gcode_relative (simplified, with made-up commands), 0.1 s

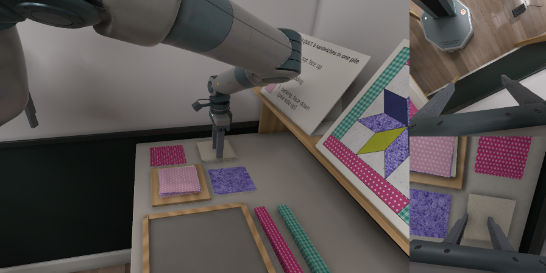R 638 -359 28, 0 1 -100, 94 33 1, 53. L 443 276 193, 0 0 -100, 0 100 0, 128. Base. Camera -222 -438 598, 85 13 -51, 15 -99 1

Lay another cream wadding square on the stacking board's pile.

T1 G91 G1 X0.4 Y0.4 Z-0.6
